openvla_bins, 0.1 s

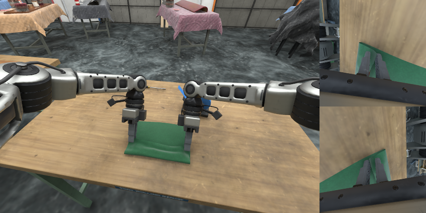R 101 146 498, -10 98 16, -15 14 -98, 14. L -106 121 522, -10 98 16, 14 -14 98, 14. Base. Camera 1318, 0 -73 -68

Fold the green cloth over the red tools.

129 123 127 132 128 128 31 129 122 127 132 129 127 32 128 128 128
